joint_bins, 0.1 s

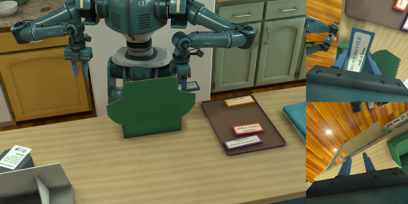R joints 69 55 -66 137 81 -103 78, 329 -189 1042, 10 0 -100, 0 100 0, 35. L joints 65 63 -62 125 84 -101 -9, 365 257 1032, 0 1 -100, 93 37 0, 54. Torso joints 466. Base. Camera 1703 409 1938, -79 -16 -59, -17 98 -4

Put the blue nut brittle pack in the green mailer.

128 128 128 128 128 128 128 81 129 108 123 119 120 127 135 113 128 128 128 128
